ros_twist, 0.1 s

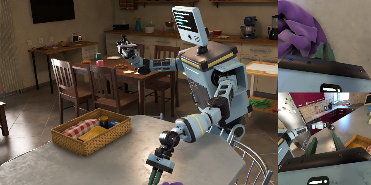R 524 -63 1326, 0 98 -18, 100 0 0, 51. L 653 669 917, 52 36 -78, 56 -83 -1, 10. Base. Camera 987 1674 1685, -26 -91 -32, -96 29 -3

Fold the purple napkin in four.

right_twist: {linear: {x: 0.000, y: 0.000, z: 0.000}, angular: {x: 0.00, y: 0.00, z: 0.00}}
right_gripper: {position: 0.051}
left_twist: {linear: {x: -0.006, y: -0.005, z: 0.001}, angular: {x: -0.02, y: 0.01, z: 0.02}}
left_gripper: {position: 0.007}
cmd_vel: {linear: {x: 0.000, y: 0.000}, angular: {z: 0.00}}
